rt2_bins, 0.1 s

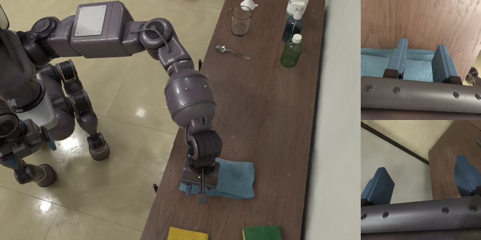R 587 75 956, 0 0 -100, 0 100 0, 94. L 867 432 845, 27 -26 -93, -65 -76 2, 40. Camera 1108 295 1691, -48 20 -85, 47 88 -5

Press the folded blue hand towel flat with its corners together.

0 128 128 128 128 128 128 0 128 128 123 128 128 128 146
